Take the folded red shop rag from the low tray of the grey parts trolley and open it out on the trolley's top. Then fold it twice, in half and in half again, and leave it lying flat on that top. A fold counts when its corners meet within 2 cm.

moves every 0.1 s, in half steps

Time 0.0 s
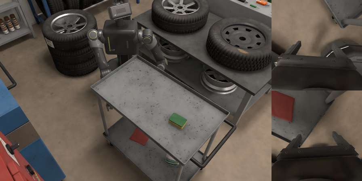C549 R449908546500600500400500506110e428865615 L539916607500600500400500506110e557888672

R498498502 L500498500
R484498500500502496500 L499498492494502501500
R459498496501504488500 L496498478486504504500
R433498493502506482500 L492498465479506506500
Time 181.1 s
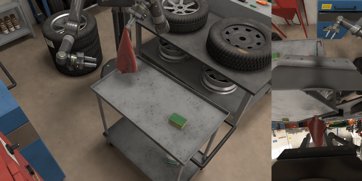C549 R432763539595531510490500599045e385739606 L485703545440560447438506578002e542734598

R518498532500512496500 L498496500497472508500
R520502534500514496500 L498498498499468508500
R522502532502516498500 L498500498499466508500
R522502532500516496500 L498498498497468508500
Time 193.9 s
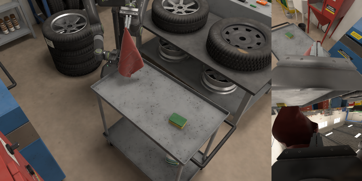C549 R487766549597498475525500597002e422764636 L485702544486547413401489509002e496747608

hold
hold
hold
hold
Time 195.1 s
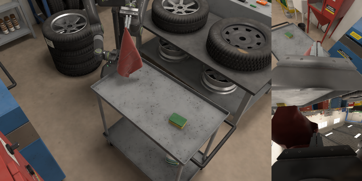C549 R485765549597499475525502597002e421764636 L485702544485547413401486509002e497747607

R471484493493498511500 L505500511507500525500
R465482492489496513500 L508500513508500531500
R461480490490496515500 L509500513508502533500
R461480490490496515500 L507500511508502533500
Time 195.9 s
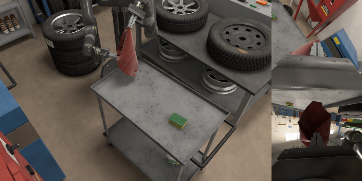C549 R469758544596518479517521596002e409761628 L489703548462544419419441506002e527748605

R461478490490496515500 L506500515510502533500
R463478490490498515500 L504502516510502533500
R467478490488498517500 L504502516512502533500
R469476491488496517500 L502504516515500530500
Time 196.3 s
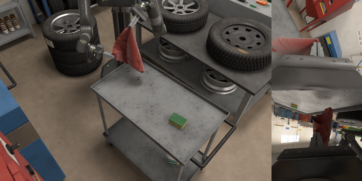C549 R461753541594528479512530595002e403758623 L490704551450540423437423501002e541749609

R473474491490496515500 L500506516519500528500
R475472491490496515500 L498508516521500528500
R477472490488496515500 L498508516523500526500
R479472492488496515500 L496508517523500526500
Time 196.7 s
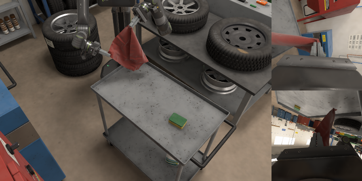C549 R455748539590538479505539592002e399754618 L490706554442540429454412487002e549748612

R479472492490496515500 L496508519523500526500
R479472492490496517500 L496508519523502526500
R479472492490496517500 L496508517523502526500
R479472492490498515500 L496508517523500524500
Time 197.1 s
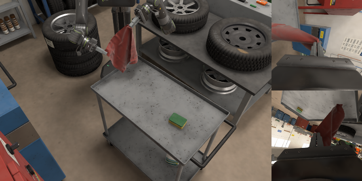C549 R451742537585548479496546589002e396749613 L490708557433540437472409470002e556748616

R479472492488496515500 L496508519523500524500
R477472492488496515500 L496508519523500526500
R479472492490496515500 L496510519523500526500
R481474494490496515500 L494512519525500523500
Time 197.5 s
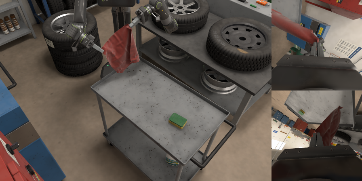C549 R446736534580556477488553584002e394744609 L489711561426538444490412454002e561749621

R481476496490498515500 L490514521526498519500
R482478498490498515500 L487516524528496517500
R484480498491496513500 L485518526530496517500
R486480500491496513500 L483518528530496515500
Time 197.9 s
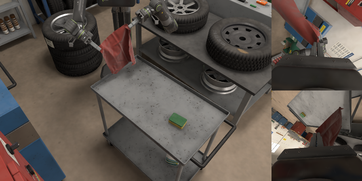C549 R443731533574562474480557580002e393740606 L487715565422538451503424435002e560751624

R486480500489496513500 L483520528530496513500
R486482500489498513500 L483522526532496513500
R486482502491498513500 L483520526532496513500
R486482500491496513500 L483520528532494513500
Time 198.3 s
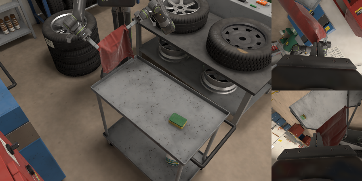C549 R440727532567568471472560575002e393737604 L483719571419541458513442419002e556755626

R484484502491496513500 L481524528532494513500
R479492506491498513500 L479526530532494513500
R466510522495498509500 L468534538531494509500
R457534533 L456546543529494505500
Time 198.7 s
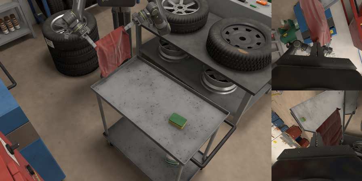C549 R435727534562572468465561571002e390737604 L478726578418544464521465409002e547762631

R459554533 L460558537522494496500
R469564526 L471566525515494486500
R485562514 L487562513508494483500
R498550504 L499552506504496483500
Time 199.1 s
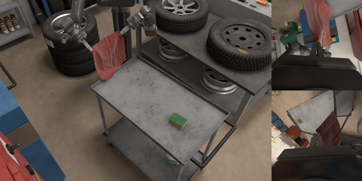C549 R428740539562572469465561571002e386747613 L471740583423554466524475406002e525771641

R504528502 L502528502
R502508502498500502500 L502508502
L502500502500500498500
R500498502500500500500
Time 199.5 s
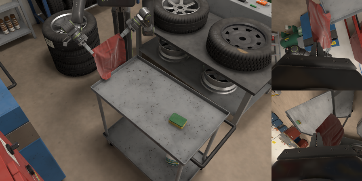C549 R429744539562572468465561571002e387749614 L472744583425557466523475406002e521772643

hold
hold
hold
hold
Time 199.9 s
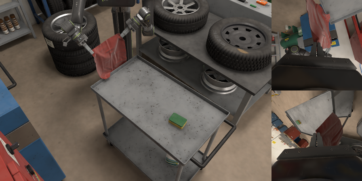C549 R429744539562572468465561571002e387748614 L472744583426558466523475406002e521772643

hold
hold
hold
hold
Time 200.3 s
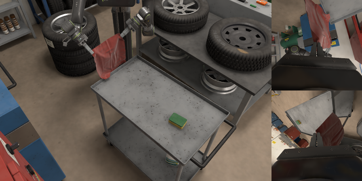C549 R429744539562572468465561571002e387748614 L472744583426557466523475406002e521772643

hold
hold
hold
hold
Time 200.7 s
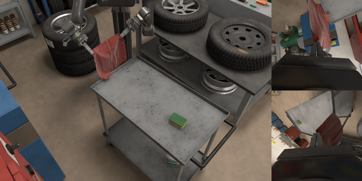C549 R429744539562572468465561571002e387748614 L472744583426557466523475406002e521772643

hold
hold
hold
hold
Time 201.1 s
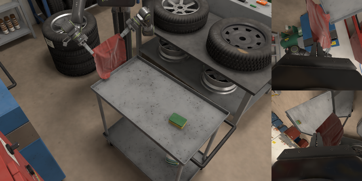C549 R429744539562572468465561571002e387748614 L472744583426557466523475406002e521772643

hold
hold
R500496504
R493490513 L498494504500500502500
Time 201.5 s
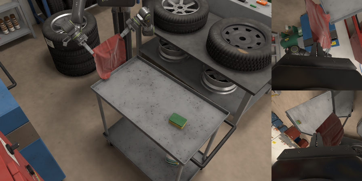C549 R428743539562572468465561571002e387748614 L472744583425557466523475406002e521772643

R484482522 L499490506
R479476528 L497486506498500504500
R473474533 L495486507
R472484537500500498500 L495490509500500502500
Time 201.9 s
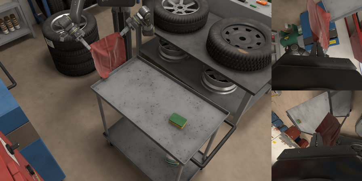C549 R423739545562572468465561571002e381748616 L471741584424555466524475406002e521772642

R474498537 L495498509
R479518530 L495510507500500498500
R487536524 L497518506502500496500
R497536508 L500522504502500496500
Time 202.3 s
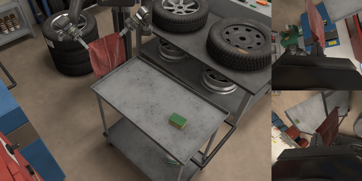C549 R419744551562571468466562571002e375752622 L470744585425557466523475406002e517773644

R507526493 L504524500
R507512493 L504514500
R504502500
hold
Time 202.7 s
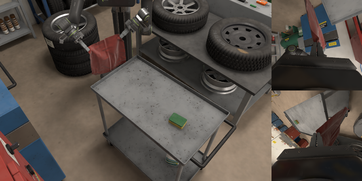C549 R420747550562571468466562571002e377754623 L470747585425557466523475406002e516774647

hold
hold
hold
R502498502
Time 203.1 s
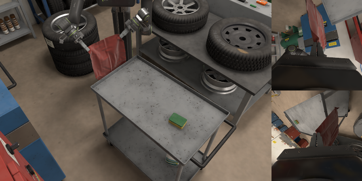C549 R420747550562571468466562571002e377754623 L470747585426557466523475406002e516774647

L502498502
R502498502
hold
hold
